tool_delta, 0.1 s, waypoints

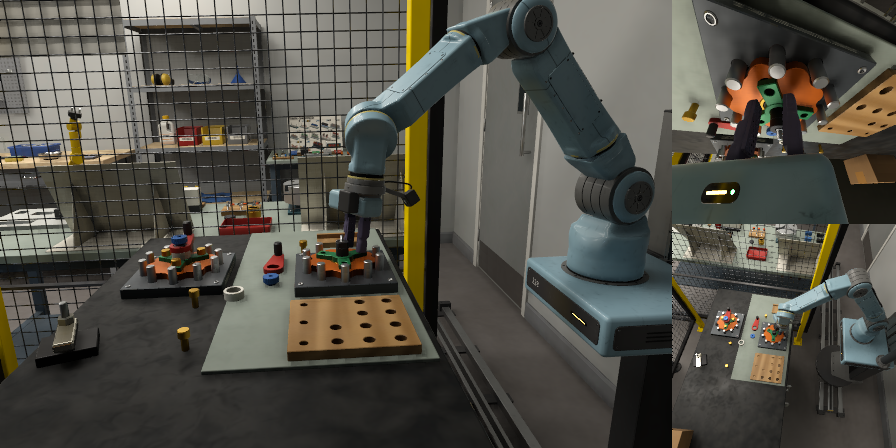R 34 263 805, -11 99 -8, 57 -1 -82, 26. Base. Camera 318, -1 27 96, 100 3 0

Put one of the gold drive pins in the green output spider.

R499496492500500500499 B500500500
